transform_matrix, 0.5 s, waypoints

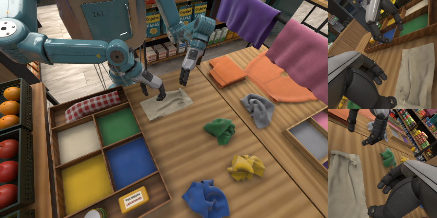R 532 50 883, 0 0 -100, 65 76 0, 38, tips 15 20 125, 21 74 125, 4 73 125. L 502 220 883, 6 -6 -100, -70 71 -8, 38, tips 15 -20 124, 21 -73 125, 4 -73 125. Base. Camera 889 -86 1379, -47 26 -85, 42 91 4
right matrix: -0.764 0.645 0.005 0.532 0.645 0.764 0.000 0.050 -0.004 0.003 -1.000 0.883; gripper: 0.038; thumb: 0.015 0.020 0.125; index: 0.021 0.074 0.125; middle: 0.004 0.073 0.125
left matrix: -0.711 -0.700 0.062 0.502 -0.703 0.709 -0.058 0.220 -0.003 -0.085 -0.996 0.883; gripper: 0.038; thumb: 0.015 -0.020 0.124; index: 0.021 -0.073 0.125; middle: 0.004 -0.073 0.125
base: 0.000 0.000 0.000

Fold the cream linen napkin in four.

right matrix: -0.746 0.666 -0.006 0.527 0.666 0.746 0.002 0.045 0.006 -0.003 -1.000 0.864; gripper: 0.050; thumb: 0.015 0.014 0.125; index: 0.021 0.080 0.125; middle: 0.004 0.079 0.125
left matrix: -0.645 -0.763 0.047 0.503 -0.764 0.644 -0.043 0.196 0.002 -0.063 -0.998 0.868; gripper: 0.027; thumb: 0.015 -0.026 0.124; index: 0.021 -0.068 0.125; middle: 0.004 -0.067 0.125
